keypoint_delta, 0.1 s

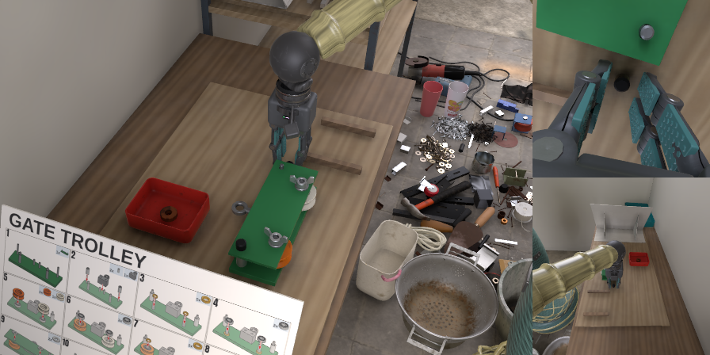R 56 824 869, 1 100 0, -94 1 34, 31. Camera 875, 1 72 70, 100 -1 0

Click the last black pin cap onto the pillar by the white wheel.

R501515500499500500499500500
